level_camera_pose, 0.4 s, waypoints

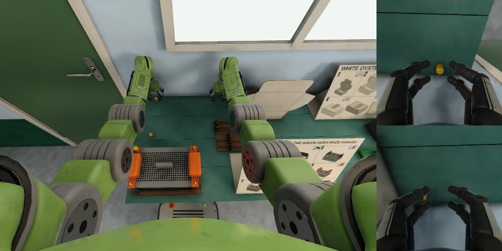R 182 711 600, 0 99 12, -100 0 -2, 36, tips 19 -27 146, 18 26 147, -18 26 147, -18 -26 147. L -200 707 602, 0 99 12, -100 0 -2, 36, tips 19 27 147, 18 -26 147, -18 -26 147, -18 26 147. Base. Head 0 60. Camera 1560, 0 87 50, 100 0 0
R546678400500599512400500498036t500500500i500500500m500500500r500500500 L450677400500599512400500498036t500500500i500500500m500500500r500500500 B500500500 E500500

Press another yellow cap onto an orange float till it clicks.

R553677400500599512400500497037i500501500m500501500r500499500 L450677401500599512400500498037m500499500
